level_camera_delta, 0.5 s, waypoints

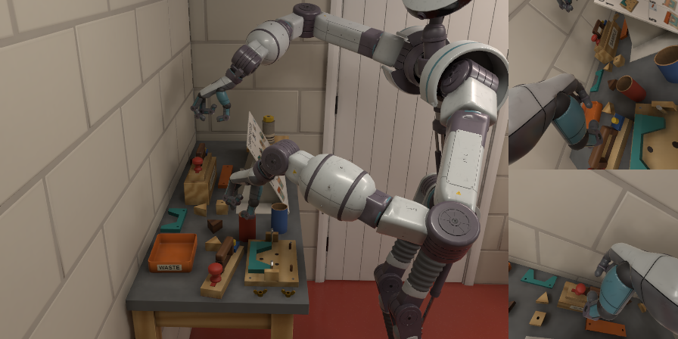R -157 509 1654, -5 99 -13, -98 -2 21, 23, tips 24 28 133, 25 88 135, 8 54 93. L -54 663 1241, -29 95 -13, 64 9 -77, 18, tips 24 -31 134, 26 -85 135, 9 -55 90. Base. Camera 815, 0 39 92, 100 0 0

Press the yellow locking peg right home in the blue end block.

R499502500500500500501t500499500i500500500m500500500 L510462498500500499505t500503500i500496500m500500503 B500500500
